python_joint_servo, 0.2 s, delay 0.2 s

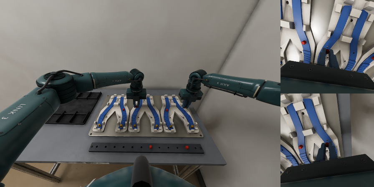R joints 91 45 -102 81 -87 79 -144, 535 -281 934, 0 0 -100, -1 -100 0, 12. L joints 90 10 -101 67 -87 81 -123, 537 29 934, 0 2 -100, 0 -100 -2, 12. Torso joints 423. Base. Camera 115 1 1364, 79 1 -62, 1 -100 0
right.servo_j([1.591, 0.788, -1.786, 1.409, -1.522, 1.372, -2.518])
right.gripper.move(0.012)
left.servo_j([1.565, 0.168, -1.758, 1.167, -1.514, 1.411, -2.145])
left.gripper.move(0.012)
torso.move(0.423)
base.move(0.000, 0.000, 0.000)

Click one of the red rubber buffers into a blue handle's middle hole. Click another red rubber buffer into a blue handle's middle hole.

right.servo_j([1.546, 0.777, -1.795, 1.392, -1.544, 1.326, -2.520])
right.gripper.move(0.000)
left.servo_j([1.525, 0.158, -1.776, 1.142, -1.537, 1.374, -2.155])
left.gripper.move(0.000)
